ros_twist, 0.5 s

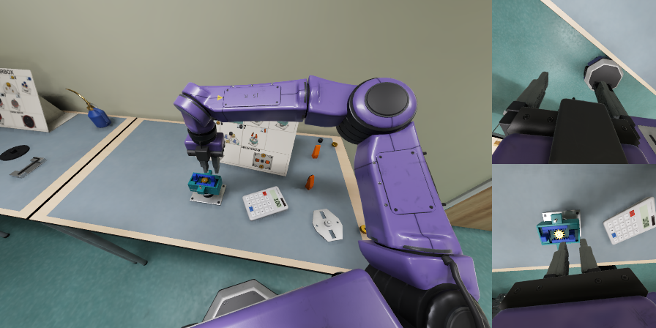R 479 -2 963, 0 0 -100, -31 -95 0, 24. L 399 481 1074, 0 0 -100, 0 -100 0, 94. Base. Head -15 48. Camera 126 -20 1354, 65 -17 -74, -26 -97 0

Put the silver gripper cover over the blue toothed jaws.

right_twist: {linear: {x: 0.000, y: -0.003, z: 0.000}, angular: {x: 0.00, y: 0.00, z: 0.00}}
right_gripper: {position: 0.024}
left_twist: {linear: {x: 0.001, y: 0.000, z: -0.001}, angular: {x: 0.00, y: 0.00, z: 0.00}}
left_gripper: {position: 0.094}
cmd_vel: {linear: {x: 0.000, y: 0.000}, angular: {z: -0.169}}
head: {pan: 0.00, tilt: 0.00}
